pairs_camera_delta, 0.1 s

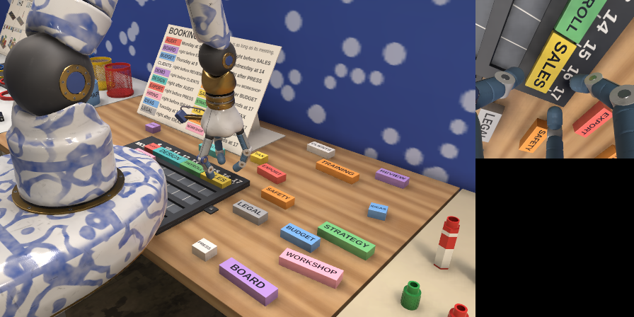R -29 14 1005, 4 85 53, 68 -41 61, 48, tips 0 -43 146, 23 13 147, -22 13 146. Base. Camera 514, 1 -90 -44

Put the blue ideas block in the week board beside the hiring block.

position x=+34 y=-5 z=-12 rotation rx=+0.0 ry=-1.8 rz=-0.9 grip=+1 thumb thumb_x=+0 thumb_y=+0 thumb_z=+0 index index_x=+0 index_y=+0 index_z=+0 middle middle_x=+0 middle_y=+0 middle_z=+0
